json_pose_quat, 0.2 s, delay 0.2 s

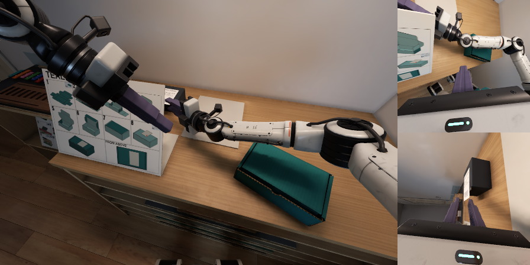R 654 119 98, 72 66 -19, -14 -13 -98, 28. L 387 75 248, 0 -63 -78, -23 -76 61, 0. Base. Head 0 49. Camera 148 0 497, 66 0 -75, 0 -100 0
{"right": {"position": [0.654, 0.119, 0.098], "rotation": [0.582, -0.706, 0.313, -0.256], "gripper": 0.028}, "left": {"position": [0.387, 0.075, 0.248], "rotation": [0.331, 0.937, -0.107, 0.037], "gripper": 0.000}, "base": [0.000, 0.000, 0.000], "head": [0.001, 0.849]}

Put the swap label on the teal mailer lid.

{"right": {"position": [0.683, 0.145, 0.078], "rotation": [0.583, -0.707, 0.310, -0.253]}, "left": {"position": [0.388, 0.075, 0.248]}}
